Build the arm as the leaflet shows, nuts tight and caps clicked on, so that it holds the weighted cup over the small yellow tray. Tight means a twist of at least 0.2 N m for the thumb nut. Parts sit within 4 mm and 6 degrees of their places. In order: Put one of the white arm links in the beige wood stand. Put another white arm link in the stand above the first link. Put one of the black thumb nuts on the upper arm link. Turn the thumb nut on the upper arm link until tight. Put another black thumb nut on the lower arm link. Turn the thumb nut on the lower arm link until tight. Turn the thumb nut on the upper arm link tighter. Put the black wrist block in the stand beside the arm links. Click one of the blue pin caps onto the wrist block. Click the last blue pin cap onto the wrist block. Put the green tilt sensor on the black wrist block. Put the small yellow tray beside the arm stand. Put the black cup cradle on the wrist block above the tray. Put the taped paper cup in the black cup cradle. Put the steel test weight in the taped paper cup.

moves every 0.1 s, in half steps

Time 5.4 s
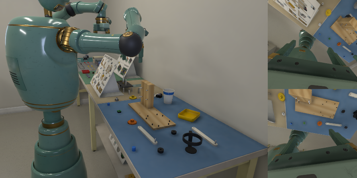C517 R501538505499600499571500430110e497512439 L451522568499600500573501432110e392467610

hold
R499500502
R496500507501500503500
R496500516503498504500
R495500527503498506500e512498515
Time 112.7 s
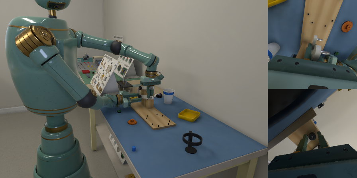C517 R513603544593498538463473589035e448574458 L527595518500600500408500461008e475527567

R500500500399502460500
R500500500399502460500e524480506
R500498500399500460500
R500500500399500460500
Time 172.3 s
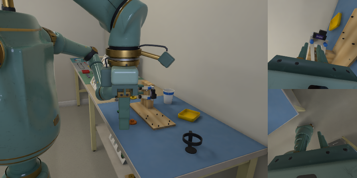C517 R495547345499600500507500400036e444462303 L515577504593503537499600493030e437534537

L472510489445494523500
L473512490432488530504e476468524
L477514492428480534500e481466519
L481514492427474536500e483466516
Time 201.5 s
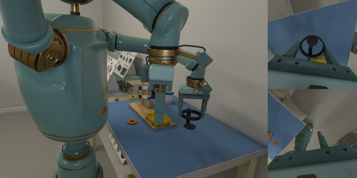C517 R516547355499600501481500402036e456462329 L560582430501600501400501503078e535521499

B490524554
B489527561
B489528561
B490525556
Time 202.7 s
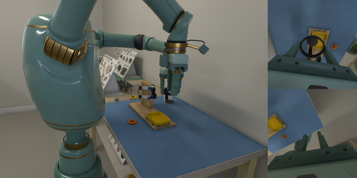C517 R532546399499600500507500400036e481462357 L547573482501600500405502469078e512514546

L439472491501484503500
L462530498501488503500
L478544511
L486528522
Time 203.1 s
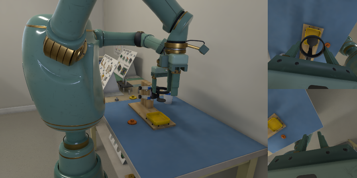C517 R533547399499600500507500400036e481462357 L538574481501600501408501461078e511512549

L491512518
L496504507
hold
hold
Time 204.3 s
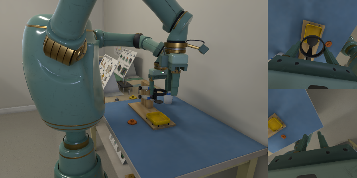C517 R532547399499600500507500400036e481462357 L536578486501600500408501460078e509515554

L500514500
L500514500
L499508502
hold
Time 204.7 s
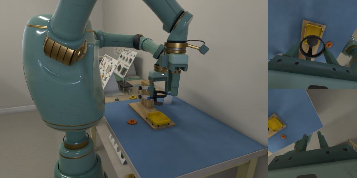C517 R533547399499600500507500400036e481462357 L536580486501600501408501460078e509516553

hold
L498498499
hold
hold
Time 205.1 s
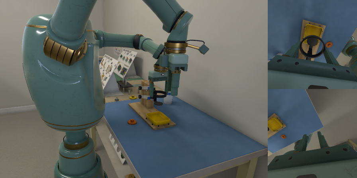C517 R533547399499600500507500400036e481462357 L536580486501600501408501460078e509516553

hold
L500508500
L500516500
L499520502
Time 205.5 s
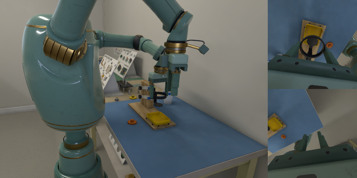C517 R533547399499600500507500400036e481462357 L536582486501600501408501460078e509517553

L499518502
L500510500
hold
hold
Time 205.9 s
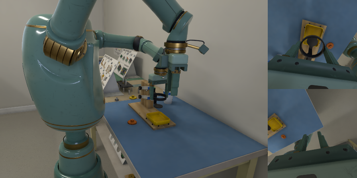C517 R532547399499600500507500400036e481462357 L536584486501600501408501460078e509519553

L497504501500500500517
hold
hold
L500498500
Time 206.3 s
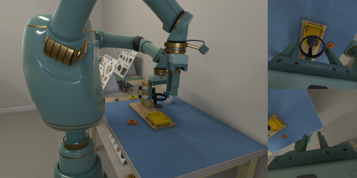C517 R533547399499600500507500400036e481462357 L536584486501600501408501460095e509519553

L500494500
L500478500
L500462500
L500460500
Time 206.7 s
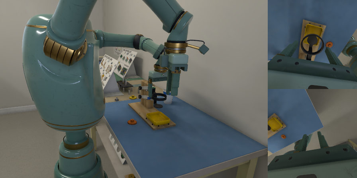C517 R533547399499600500507500400036e481462357 L536579486501600501408501460095e509516553

L498468499
L498482499
L500492500
hold
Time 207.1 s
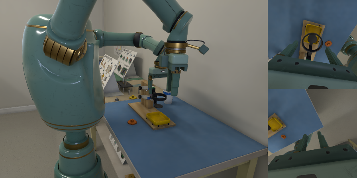C517 R533547399499600500507500400036e481462357 L536575486501600501408501460095e510513553

hold
hold
L504478514500484500500
L511458531498468499500
L523466564498450499500
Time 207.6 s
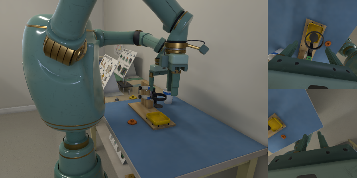C517 R533547399499600500507500400036e481462357 L537571489501600501414501450095e509509556

L533484597500436500500
L539498614499434502500
L545508619499438502500
L546510617500442500500
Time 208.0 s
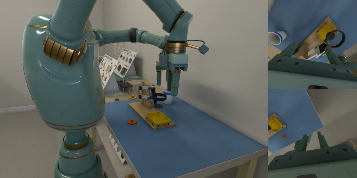C517 R533547399499600500507500400036e481462357 L546570513500600500447500415095e501507570

L545510616502444501500
L541508615502444501500
L541506615501442498500
L541510615501438498500
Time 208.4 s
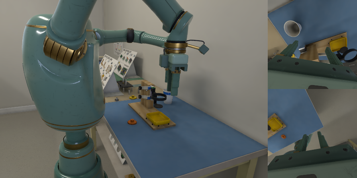C517 R533547399499600500507500400036e481462357 L556572538500600500488500401095e495508578

L539516609502438501500
L532532589502442501500
L523544564501450498500
L514542534501468498500
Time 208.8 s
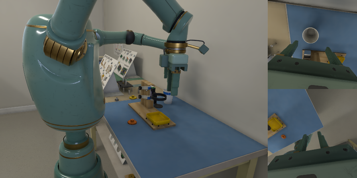C517 R533547399499600500507500400036e481462357 L563578559499600500532500405095e494511579

L507534513501484498500
L502518501501494498500
L500506500
hold
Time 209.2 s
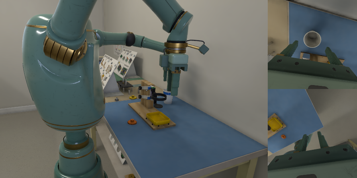C517 R533547399499600500507500400036e481462357 L564583560499600500539500408095e495514578

hold
L500500500
hold
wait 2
L500524500502500501493
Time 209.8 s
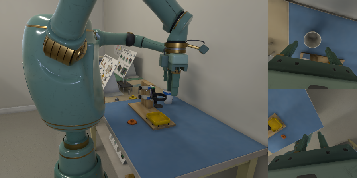C517 R533547399499600500507500400036e481462357 L564583561500600500539500408095e495514578

L500552500502498501488
L501564498
L501562498
L499548502
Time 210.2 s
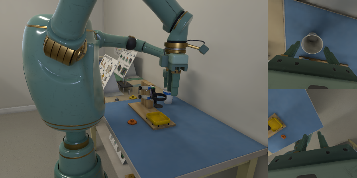C517 R533547399499600500507500400036e481462357 L564596560499600501540501408083e496521576

L497532501
L500516500
L500504500499502497503
L500500500
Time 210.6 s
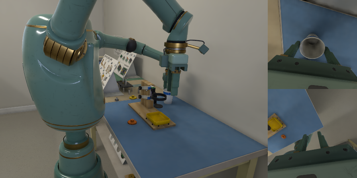C517 R533547399499600500507500400036e481462357 L564601561500600501539501408086e496523575

L500500500500500500496
hold
hold
hold
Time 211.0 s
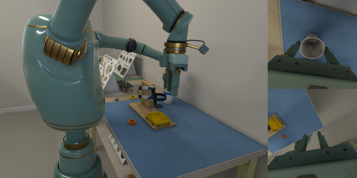C517 R533547399499600500507500400036e481462357 L564601561499600501539501408082e497523575

L497498501
hold
hold
hold
L500500500500500500497
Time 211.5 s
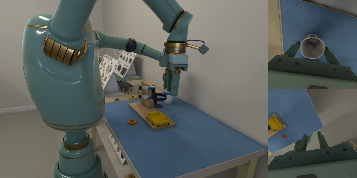C517 R533547399499600500507500400036e481462357 L564601561499600501539501408082e496523575

L500500500500500500509
L498498499500500500497
L498498499
L500498500500500500497
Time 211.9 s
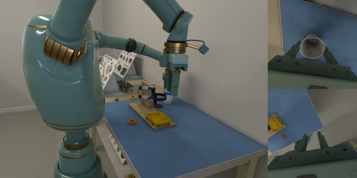C517 R532547399499600500507500400036e481462357 L564601561499600501539501408075e496523575

L500500500
hold
hold
L500500500500500500497
L500500500500500500496
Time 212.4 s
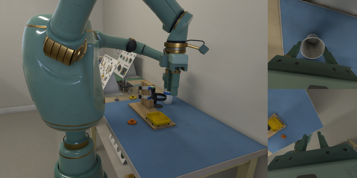C517 R532547399499600500507500400036e481462357 L564601561499600501539501408072e497523575

hold
hold
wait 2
L497500501500500500497
L497500501500500500496
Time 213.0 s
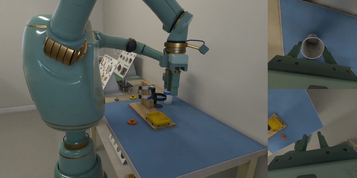C517 R533547399499600500507500400036e481462357 L564601561499600501539501408069e497523575

L500500500500500500509
L500500500500500500497
L500500500500500500509
hold
L498500499500500500509
hold
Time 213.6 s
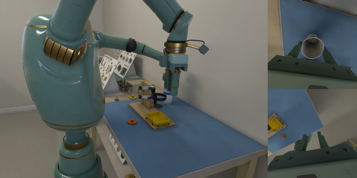C517 R532547399499600500507500400036e481462357 L564601561499600501539501408068e497523575

hold
L500480500
L500458500
L500442500
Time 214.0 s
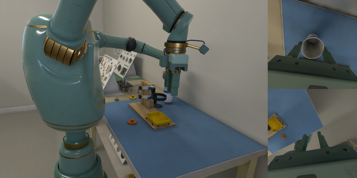C517 R533547399499600500507500400036e481462357 L564597561499600501539501408068e496521576

L498438499
L498450499
L498468499
L499484502
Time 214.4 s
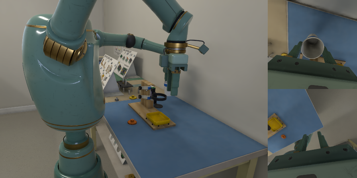C517 R532547399499600500507500400036e481462357 L564586560499600501539501408068e495516578

hold
hold
hold
L497474494500510500500
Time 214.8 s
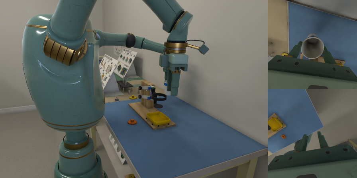C517 R533547399499600500507500400036e481462357 L564585561499600501538501408068e495516578

L493446483500522500500e494466506
L484422462500534500500
L474408443500542500500
L470410425499548502500
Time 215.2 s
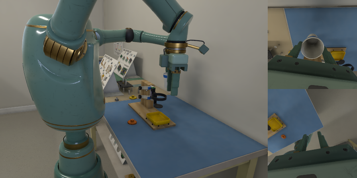C517 R532547399499600500507500400036e481462357 L560567551501600501511501401068e493507580

L469420413499550502500
L466434405499552502500
L462450401499554502500
L455470392500554500500
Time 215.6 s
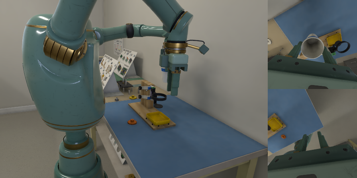C517 R533547399499600500507500400036e481462357 L553555530501600501472501404068e495500577

L452486386500554500500
L454490385499556502500
L455490384499558502500
L454490385499560502500
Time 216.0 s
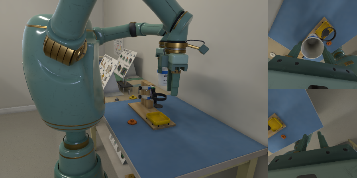C517 R533547399499600500507500400036e481462357 L542553504500600501434501425068e502498567

L456492391500562500500
L464510411500560500500
L473530436497552501500
L488538467497532501500
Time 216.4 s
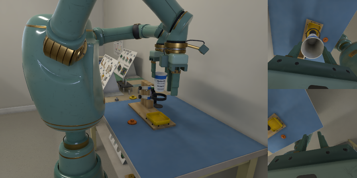C517 R532547399499600500507500400036e481462357 L535556487500600501409500458068e508501555

L497534489498514499500
L500520500
L500506500500500500500
L500502500
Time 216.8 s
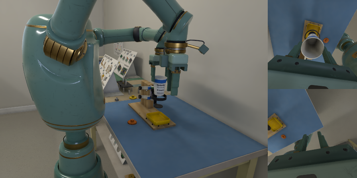C517 R532547399499600500507500400036e481462357 L536560486500600500408501461068e509505554

hold
hold
hold
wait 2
L500522500
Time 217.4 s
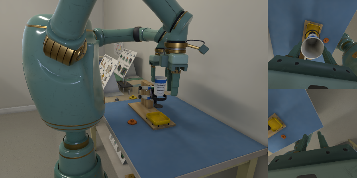C517 R532547399499600500507500400036e481462357 L536560486500600500408501461068e509505554

L502544501
L500554500
L500552500
L498542499
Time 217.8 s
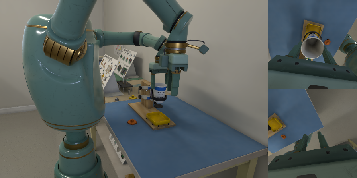C517 R533547399499600500507500400036e481462357 L536571486500600500408500461068e509512554

L500530500
L500514500
L500504500
hold
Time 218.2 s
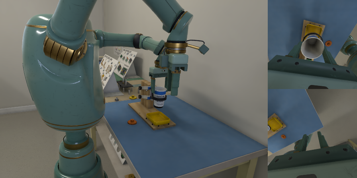C517 R533547399499600500507500400036e481462357 L536575486500600500408501461068e509515554

hold
L497504501
L497508501
L497508501
L497506501
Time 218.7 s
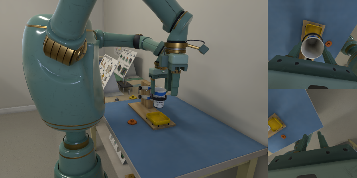C517 R533547399499600500507500400036e481462357 L536576486501600500408501461068e509516554

hold
L499504502
hold
hold
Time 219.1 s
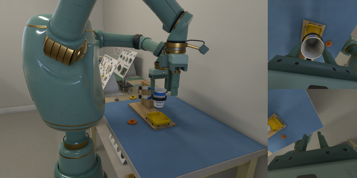C517 R532547399499600500507500400036e481462357 L536577486501600500408501461068e509516554

L498502499500500500524
hold
L500500500
hold
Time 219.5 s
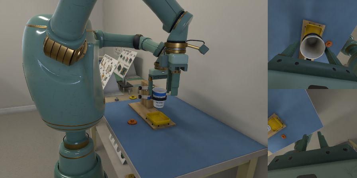C517 R533547399499600500507500400036e481462357 L536577486500600500408501461092e509516554

L499494502
L497468501
L495444502500504500500
L489438521501522498503
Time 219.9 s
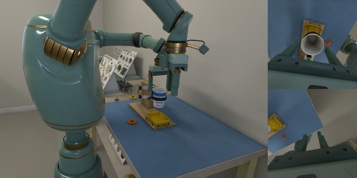C517 R533547399499600500507500400036e481462357 L536571487501600500408501462092e509512555

L483446541500538500492e483482541
L483472545502536501500
L488500536502526501500
L491508520
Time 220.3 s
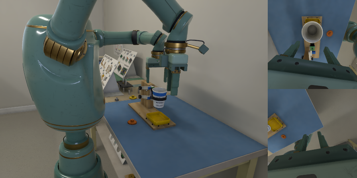C517 R532547399499600500507500400036e481462357 L532565495501600501401501485084e505511563

L496504507500504500500
L499500502
hold
hold
hold
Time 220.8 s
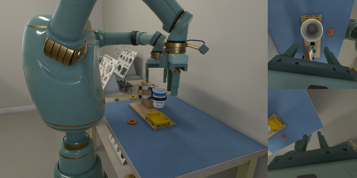C517 R533547399499600500507500400036e481462357 L532565496501600500401501487084e505511564

B500500501
B498499510
B494498526
B491497542
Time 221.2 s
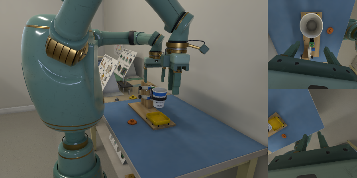C517 R535547403499600500513500401036e484462359 L529565500501600501402501482084e500511566

B489495554
B487495560
B487495561
B488495555
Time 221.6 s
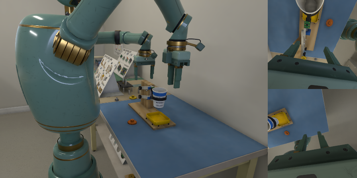C517 R538547421499600500530500405036e497462367 L515565515501600501406501465084e476511574

B491496542
B495498526
hold
hold
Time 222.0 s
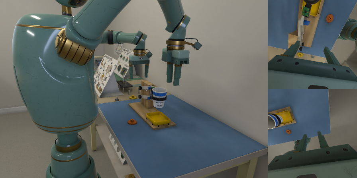C517 R539547427499600499536500407036e503462372 L510565519501600501409501459084e464511577

hold
hold
L483508518500512500493
L468518539500526500480
